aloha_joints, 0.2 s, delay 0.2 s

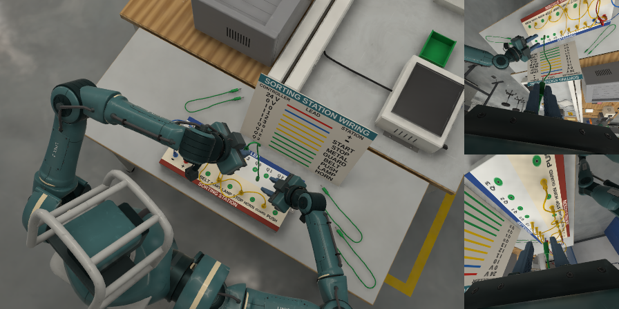R joints 80 75 -94 112 115 -52 -55, 419 -226 211, 12 62 -77, -98 19 0, 33. L joints 134 2 -86 84 110 -79 53, 385 -137 545, 42 -30 -86, 57 82 0, 10. Torso joints 474. Base. Camera 110 -253 1511, 25 13 -96, 49 -87 1
[2.341, 0.031, -1.495, 1.471, 1.911, -1.383, 0.927, 0.09, 1.403, 1.301, -1.634, 1.954, 2.001, -0.902, -0.956, 0.30, 0.474, 0.000, 0.000, 0.000]

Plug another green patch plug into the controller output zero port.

[2.341, 0.031, -1.495, 1.471, 1.911, -1.382, 0.927, 0.00, 1.399, 1.225, -1.634, 1.976, 1.936, -0.865, -0.854, 0.30, 0.474, 0.000, 0.000, 0.000]
